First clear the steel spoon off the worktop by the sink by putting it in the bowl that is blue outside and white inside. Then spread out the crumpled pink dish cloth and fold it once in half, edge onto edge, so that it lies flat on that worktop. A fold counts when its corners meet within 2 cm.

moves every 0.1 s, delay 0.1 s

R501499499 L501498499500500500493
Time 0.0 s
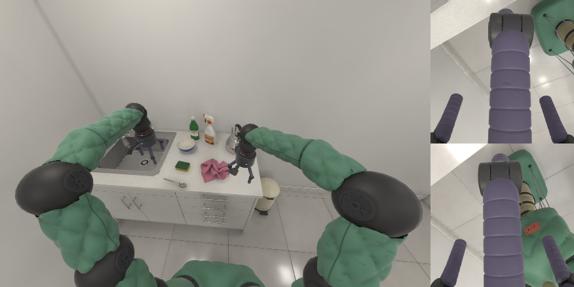C542 R534644354500600500600500491102e565557276 L424633375500600500600500491102e425561287

L500504501500499500500
L500514504500498500482
L498531508500496500500
L497546513500494500470
L495557517500492500500
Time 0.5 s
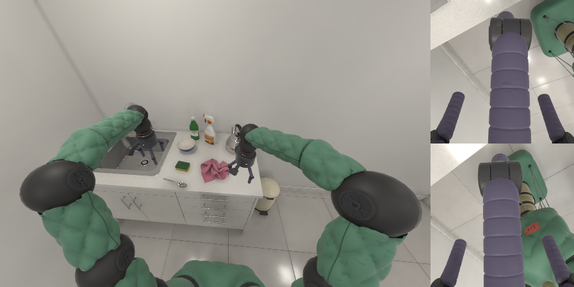C542 R534644355500600500600500491102e565557276 L424637376500600500600500493092e425563289

L495563519501491500486
L494565520501491501500
L494565519501491501483
L495565519501491501500
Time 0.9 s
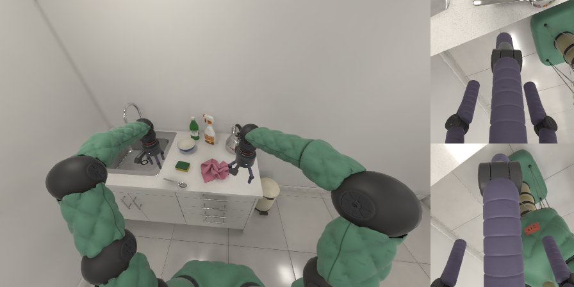C542 R534644354500600500600500491102e565557276 L422657382501600499600500502060e424569299

L495565519501490500492
L496565517501492500500
L497566513501494500500
L498558508
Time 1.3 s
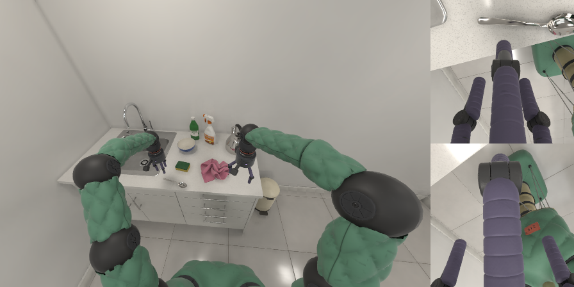C542 R534644354500600500600500491102e565557276 L420679389500600499599500513045e422580310

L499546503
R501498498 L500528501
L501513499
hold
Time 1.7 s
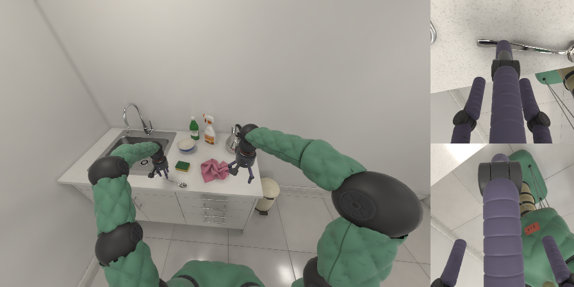C542 R534644354500600500600500491102e565557276 L420697391500600500599500515045e421589316

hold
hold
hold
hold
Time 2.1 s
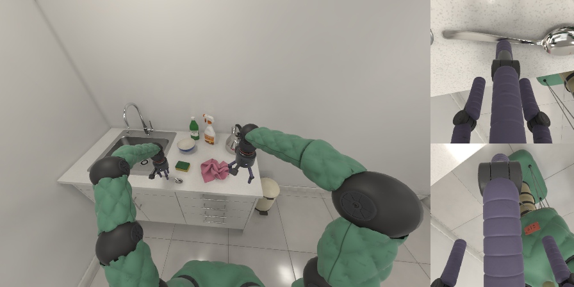C542 R534644354500600500600500491102e565557276 L420698391500600500599500515045e421589317

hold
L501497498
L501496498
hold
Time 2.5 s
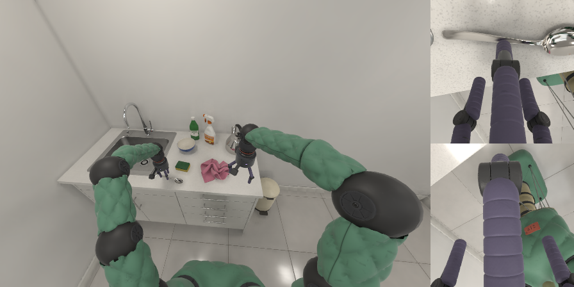C542 R534644354500600500600500491102e565557276 L420698391500600500599500515045e421589317

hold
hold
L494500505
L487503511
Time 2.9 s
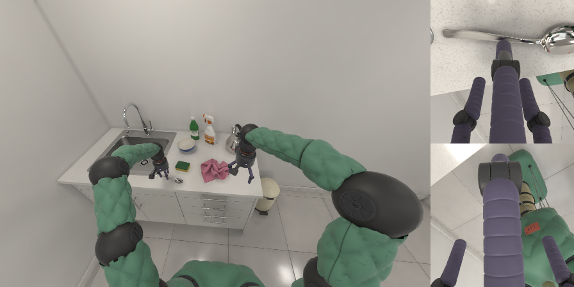C542 R534644354500600500600500491102e565557276 L420697391500600500599500515045e421589316

L479511518
L477519520
L483524516
L491524508
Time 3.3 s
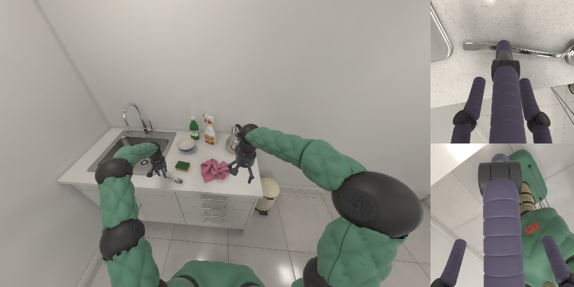C542 R534644354500600500600500491102e565557276 L413702397500600500599500515045e420595320

L498521502
L500517499
L501511498
hold
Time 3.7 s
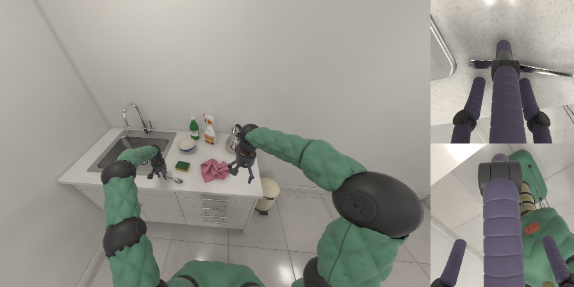C542 R534644354500600500600500491102e565557276 L412709398500600500599500515045e419602323

hold
L501498499500500501460
L501498499500500500460
L501498499500500500460
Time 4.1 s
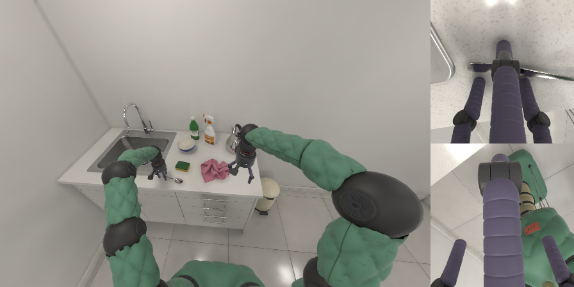C542 R534644354500600500600500491102e565557276 L412710398500600500599500515045e419603324

hold
L500498499500500500464
hold
hold
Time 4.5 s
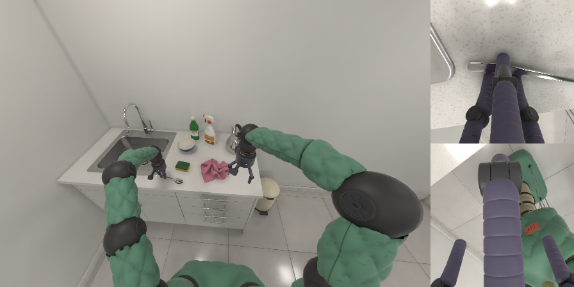C542 R534644354500600500600500491102e565557276 L412711398500600500599500515018e419603324

hold
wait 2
L502488501502500501500
L502476505503500502500
L502458510506499503500
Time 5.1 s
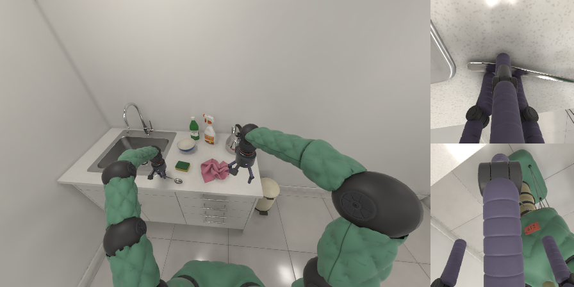C542 R534644354500600500600500491102e565557276 L412709399500600501599500515018e419603324

L502445515507499504500
L504439522509499504500
L504440530510498505500
L504449536514498507500
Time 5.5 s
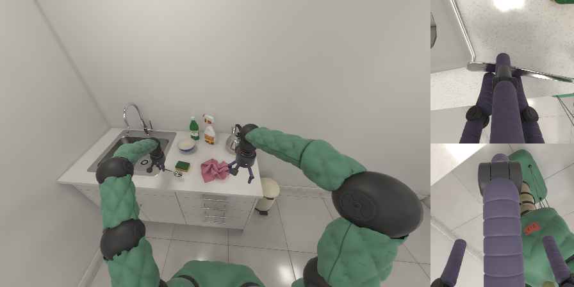C542 R534644354500600500600500491102e565557276 L412693405495599509599503516018e421594320

L504459540518497510500
L505467544523497512500
L506471548525496513500
L507474552526497512500
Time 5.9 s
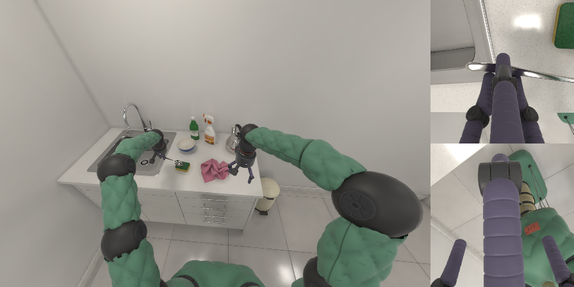C542 R534644354500600500600500491102e565557276 L413680418484594529597510521018e425589319

L507475555526497512500
L507476557526497513500
L507477557525496513500
L508477556525496513500
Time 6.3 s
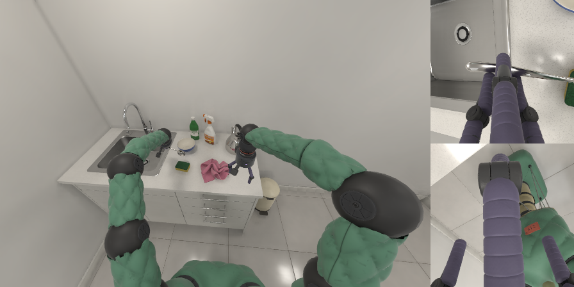C542 R534644354500600500600500491102e565557276 L415672437470580553594516529018e430591321

L507479555525497513500
L508486553522498511500e520539527
L507496550518498509500
L506506541
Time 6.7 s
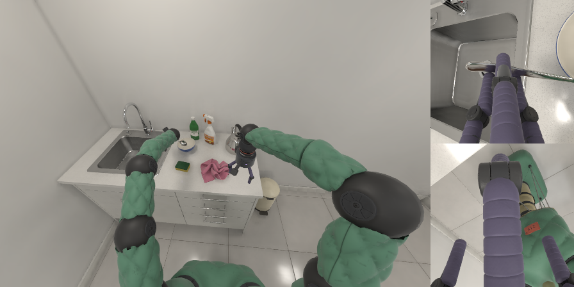C542 R534644354500600500600500491102e565557276 L417666455459559569591520537018e437600328

L505512530
L503510517
hold
hold
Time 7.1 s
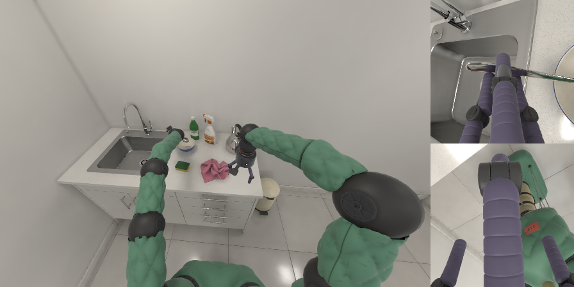C542 R534643354500600500600500491102e565557275 L419670465456553573590520539018e442614335

hold
hold
hold
L500499498501500500500
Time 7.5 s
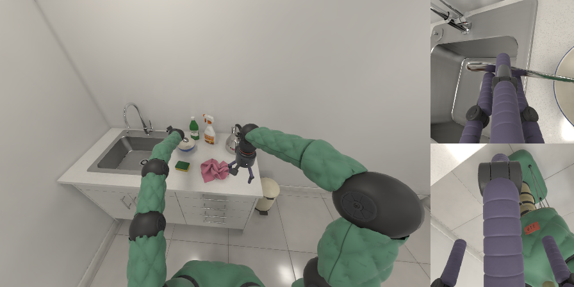C542 R534643354500600500600500491102e565557275 L419670466456552573590520539018e442615336

L500500498
L500508498
L500517498
L500530498
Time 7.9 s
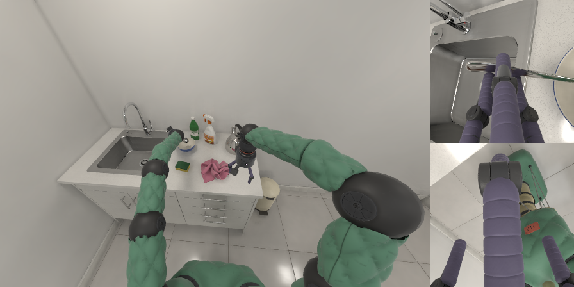C542 R534643354500600500600500491102e565557275 L419671466456552573590520540018e442615336

L500537498
L500535497
L500528497
L500520497
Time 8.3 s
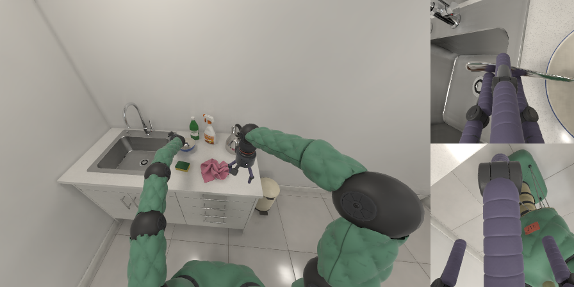C542 R534644354500600500600500491102e565557275 L419683466456552573590520540018e442622337

L501516497500500500515
L501510498500500500514
hold
hold
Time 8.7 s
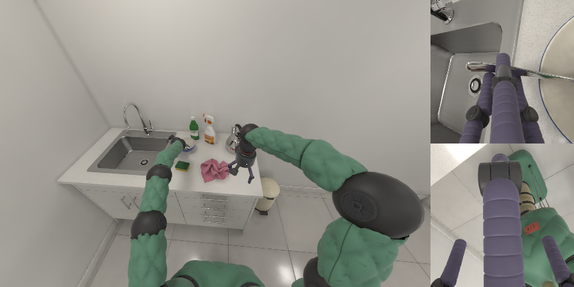C542 R534643354500600500600500491102e565557275 L418689465456552573590520540019e442626338

hold
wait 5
L500498497
hold
hold
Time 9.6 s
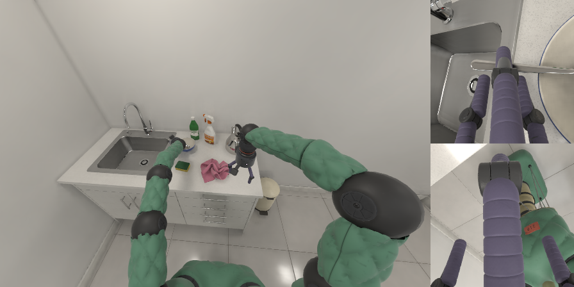C542 R534643354500600500600500491102e565557275 L419689465456552573590520540032e442627338

hold
L505490491
L509481484
L515469475
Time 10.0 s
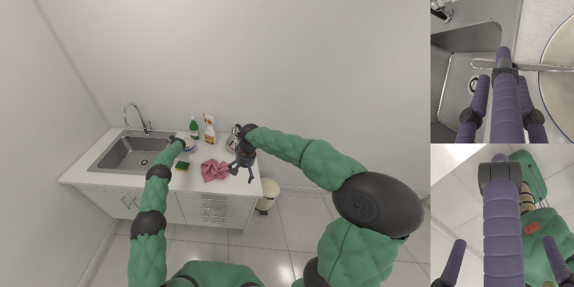C542 R534644354500600500600500491102e565557275 L419688464456552573590520539032e442626338

L520464467
L527466461498497497500
L532472456495494493500
L540484452490489487500
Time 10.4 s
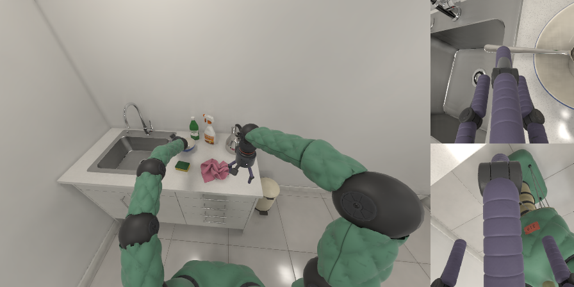C542 R534643354500600500600500491102e565557275 L425678454456553573589519541032e441610332

L546495448486484482500
L551504446484481478500
L554508445483480477500
L554508445483480476500
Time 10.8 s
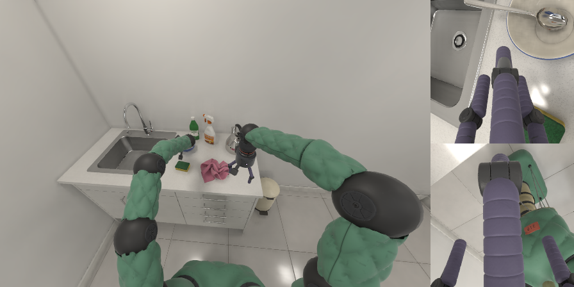C542 R534644354500600500600500491102e565557276 L440676438457570557584508553032e445596326

L555509445483480476500
L555508445483480476500
L555508445483480476500
L555507445483480476500
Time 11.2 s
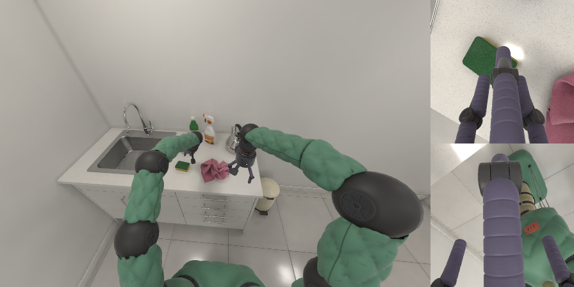C542 R534643354500600500600500491102e565557276 L457679420468589533571499570032e450590323

L555507446483479476500
L554510447482479475500
L552516449482480476500
L544530456487485482500
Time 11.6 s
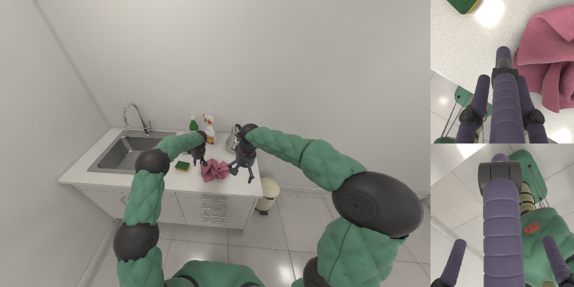C542 R534643354500600500600500490102e565557276 L474682403488599510552498585032e452587321

L535541465
L524543476
L515536484499499498500
L507522492
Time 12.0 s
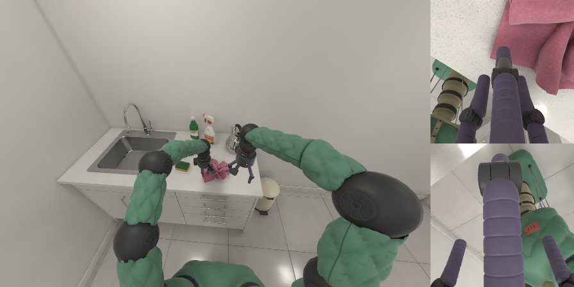C542 R534643354500600500600500491102e565557276 L485695392499600501543500590032e454589322

hold
hold
hold
hold
hold
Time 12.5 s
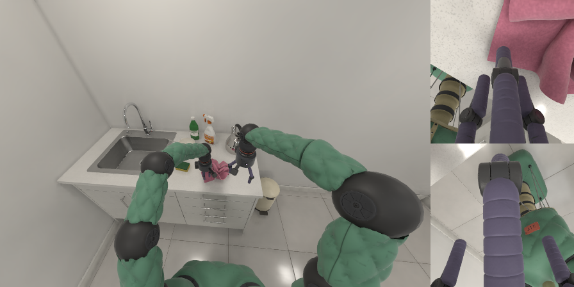C542 R534643354500600500600500491102e565557276 L486699390500600500543500590032e454591323

hold
L500499500
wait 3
L499506499
L498514499
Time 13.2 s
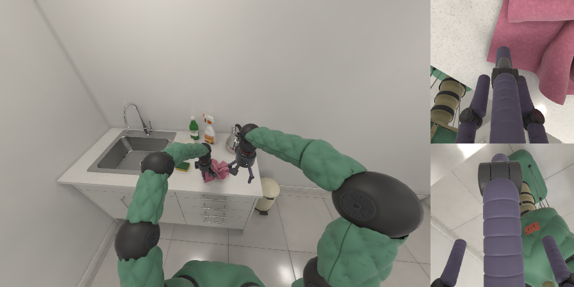C542 R534643354500600500600500491102e565557276 L486699391500600500543500590032e454591323

L498521499
L499522499
L499520499
L500516499500500500494
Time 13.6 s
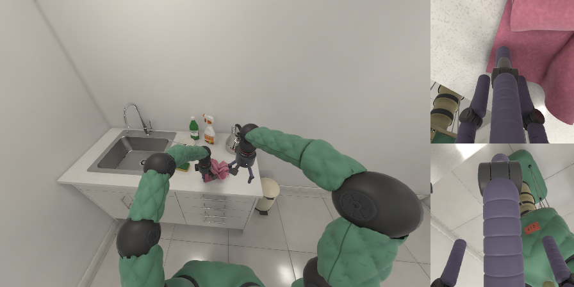C542 R534644354500600500600500491102e565557276 L486706391500600500543500590032e455594325

L500510499500501500500
L500505499500502500487
L500501499500503500500
L499501498500503500490
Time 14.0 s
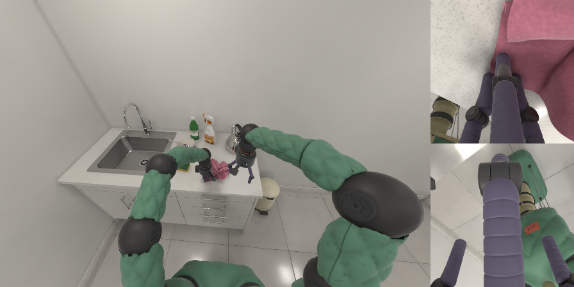C542 R534643354500600500600500491102e565557276 L486710391500600500544500590019e455597326

L500501498500503500490
L500501498500503500494
L500501498500503500495
L500501498500503500495
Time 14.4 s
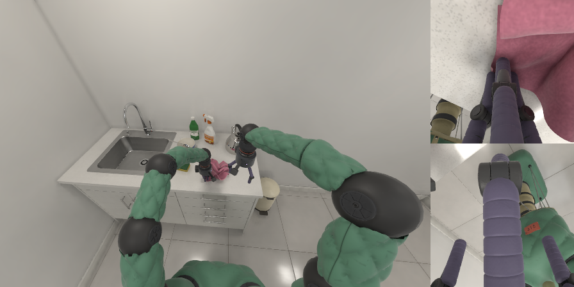C542 R534644354500600500600500491102e565557276 L486710391500600500547500588010e455597327

L500501498500502500495
hold
hold
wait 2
R498507506500496500491 L494494494499498500500
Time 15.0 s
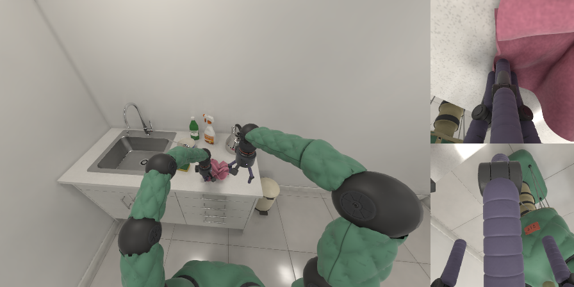C542 R534643354500600500600500491102e565557276 L486710391500600501549499587007e455597327

R496517513500490500478 L488488488499496500500
R492533525500483500500 L477482480500495500500
R490543534501477500464 L470481474500495500500e477473484
R488551539501473500500 L465484469
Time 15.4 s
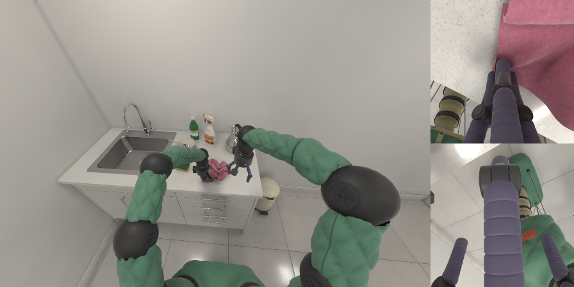C542 R532650359500600499600500503093e563559280 L481707387500600500545500589006e452594324

R488554542501471500467 L463490467
R488556543500470500500 L463494466
R488556543501470500484 L463496467
R489555542501471500500 L468496470
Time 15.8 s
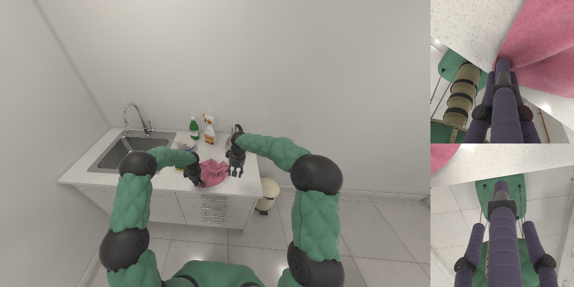C542 R529669374500600499594500535050e558569297 L469704377500600500543500590006e443585317

R489552541501472501488 L474497475
R491544534501477501500 L484497484
R493533526501482501500
R497519515502489500500
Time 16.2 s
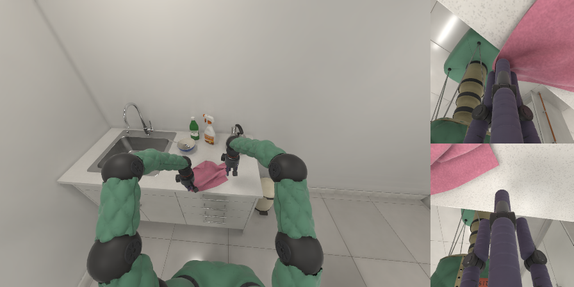C542 R526686387500600499579501561033e553584312 L461703370500600500543500590006e437581311

hold
hold
R500498499
hold
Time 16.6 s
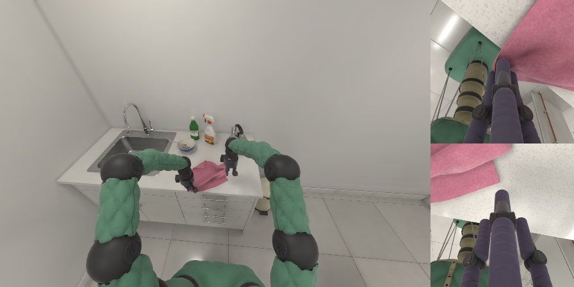C542 R525689389500600500575500567033e552588315 L461703369500600500543500590006e436581311

hold
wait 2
R501497498
hold
hold
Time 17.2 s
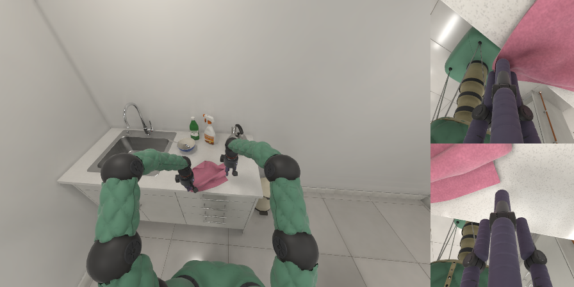C542 R525689389500600500575500566033e552588315 L461703369500600500543500590006e436581311

hold
R498506498
R495515498500499500500
R491528497500498500500
R488536497500498500500
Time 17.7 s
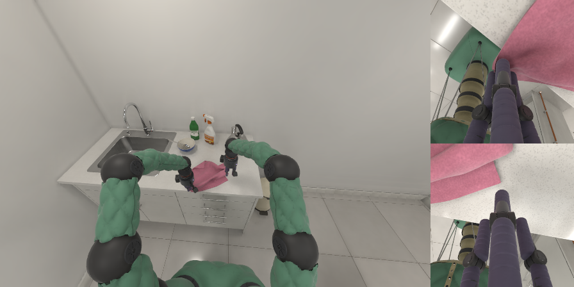C542 R524691389500600500575500567033e551589316 L461703369500600500543500590006e436581311

R489537497500498500500
R492532498
R496525499
R498520500
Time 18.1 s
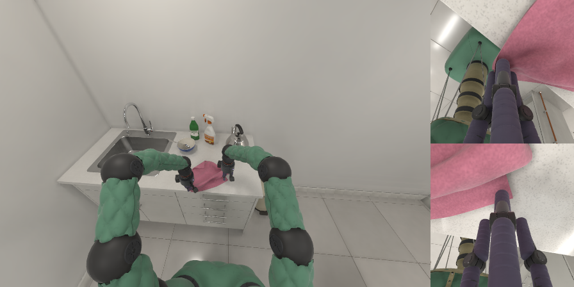C542 R521703389500600500573500568033e549595319 L461703369500600500543500590006e437581311

R497514502
R496509506
R496505506
R498504504500500500493
